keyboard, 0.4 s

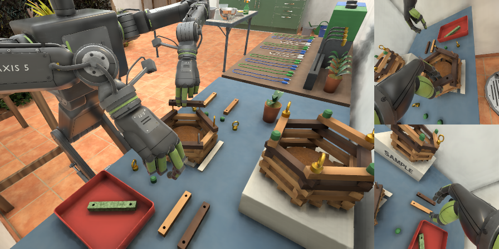R -59 321 270, -1 100 0, 83 1 -55, 33, tips 15 23 124, 24 71 125, 6 71 125, -10 40 66, -21 39 59. L -29 356 579, -6 100 0, 0 0 100, 14, tips 15 -30 124, 24 -57 126, 6 -59 125, -10 -43 56, -22 -41 51. Base. Camera 482, -2 62 78, 100 3 0

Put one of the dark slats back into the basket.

L> f10 x14
